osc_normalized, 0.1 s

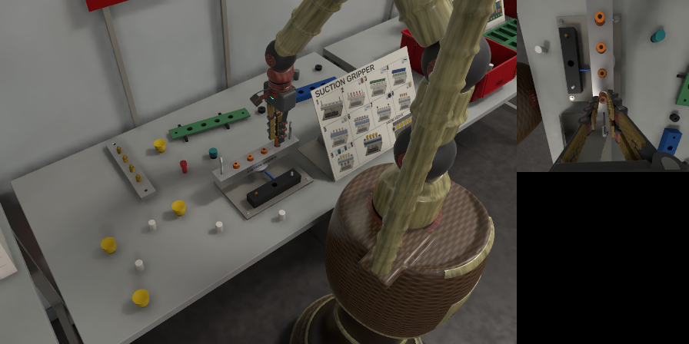R 468 3 138, 0 0 -100, 99 -13 0, 17. Base. Camera -210 732 1018, 50 -47 -72, -69 -72 -1

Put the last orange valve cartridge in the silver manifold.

[-0.001, 0.000, -0.015, 0.000, 0.000, 0.000, 0.83, 0.000, 0.000, 0.000]
